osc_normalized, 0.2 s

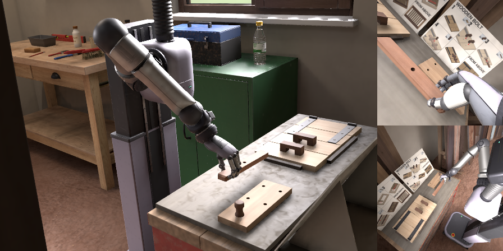R 432 -181 88, -4 14 -99, 100 7 -3, 25, tips 12 20 107, 18 58 107, 3 57 107, -11 55 101. Base. Camera 1074 -1046 648, -63 69 -36, 76 65 -7

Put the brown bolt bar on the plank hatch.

[0.070, 0.120, -0.017, 0.012, 0.004, 0.008, 0.75, 0.000, 0.000, 0.000, 0.000, 0.000, 0.000, 0.000, 0.000, 0.000, 0.000, 0.000, 0.000, 0.000, 0.000, 0.000]
